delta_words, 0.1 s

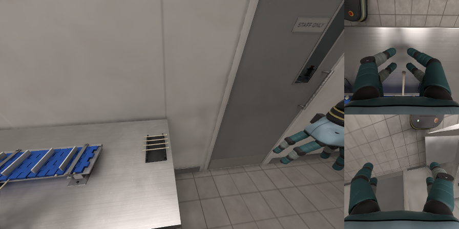R 396 296 209, 0 100 0, -99 0 14, 112, tips 19 -66 131, 19 66 131, -19 66 131, -19 -66 131. L -688 519 100, 0 100 0, -99 0 -11, 22, tips 19 19 131, 19 -19 131, -19 -19 131, -19 19 131. Base. Camera 574, 0 56 83, 100 0 0

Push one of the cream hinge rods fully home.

R right 0 tipaway 0i500500500 L right 12 up 8 away 19 tipaway 0 open 1t500500500i500500500m500499500r500500500 B500500500
